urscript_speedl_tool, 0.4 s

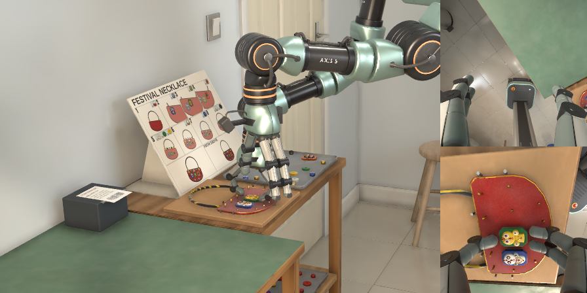R 54 676 1763, -6 100 3, 89 7 -46, 46, tips 0 -32 130, 12 31 131, -12 31 131. L 59 456 1286, 0 100 0, -41 0 91, 126, tips 0 75 145, 12 -74 147, -12 -74 147. Base. Camera 699, -1 29 96, 100 4 0

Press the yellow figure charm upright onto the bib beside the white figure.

speedl(in_tool([-0.005, 0.049, -0.021, -0.18, -0.01, 0.00]), a=5) # right
rq_move(161) # right
set_thumb([0.000, 0.000, 0.000]) # right
set_index([0.000, 0.000, 0.000]) # right
set_middle([0.000, 0.000, 0.000]) # right
speedl(in_tool([0.000, 0.000, 0.000, 0.00, 0.00, 0.00]), a=5) # left
rq_move(0) # left
set_thumb([0.000, 0.000, 0.000]) # left
set_index([0.000, 0.000, 0.000]) # left
set_middle([0.000, 0.000, 0.000]) # left
set_base([0.000, 0.000, 0.000])
